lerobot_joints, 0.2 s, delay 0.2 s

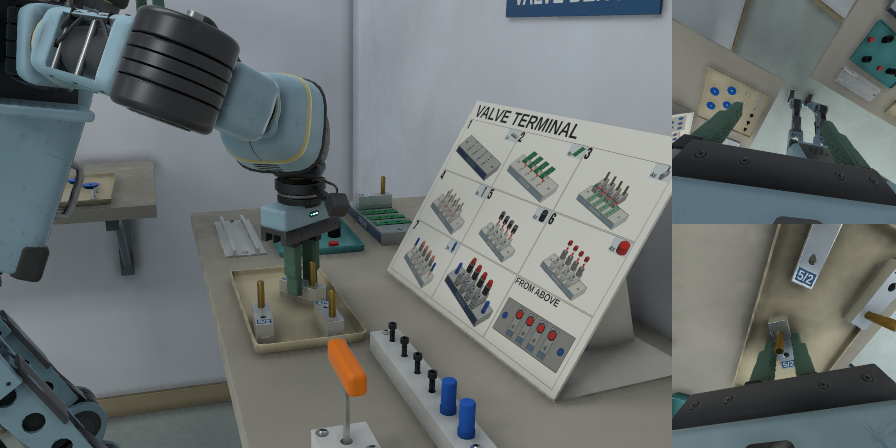R joints 104 85 -105 129 -106 72 -64, 330 -391 28, 0 0 -100, -94 -35 0, 22. L joints 10 127 45 121 -44 92 -129, 330 279 391, 0 0 -100, 0 -100 0, 110. Torso joints 441. Base. Camera -84 -1206 381, 48 83 -28, 87 -50 -1
{"right_j1.pos": 103.7, "right_j2.pos": 84.9, "right_j3.pos": -105.3, "right_j4.pos": 128.5, "right_j5.pos": -106.2, "right_j6.pos": 71.7, "right_j7.pos": -63.9, "right_grip.pos": 20, "left_j1.pos": 10.2, "left_j2.pos": 127.5, "left_j3.pos": 44.9, "left_j4.pos": 120.8, "left_j5.pos": -44.5, "left_j6.pos": 92.0, "left_j7.pos": -129.1, "left_grip.pos": 100, "t1.pos": 441.5, "forward.pos": 0.0, "left.pos": 0.0, "turn_left.pos": 0.0}

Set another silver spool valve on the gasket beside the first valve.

{"right_j1.pos": 105.2, "right_j2.pos": 85.9, "right_j3.pos": -103.5, "right_j4.pos": 129.8, "right_j5.pos": -104.1, "right_j6.pos": 74.3, "right_j7.pos": -64.4, "right_grip.pos": 10, "left_j1.pos": 10.3, "left_j2.pos": 127.4, "left_j3.pos": 44.9, "left_j4.pos": 120.8, "left_j5.pos": -44.5, "left_j6.pos": 92.1, "left_j7.pos": -129.1, "left_grip.pos": 100, "t1.pos": 441.5, "forward.pos": 0.0, "left.pos": 0.0, "turn_left.pos": 0.0}
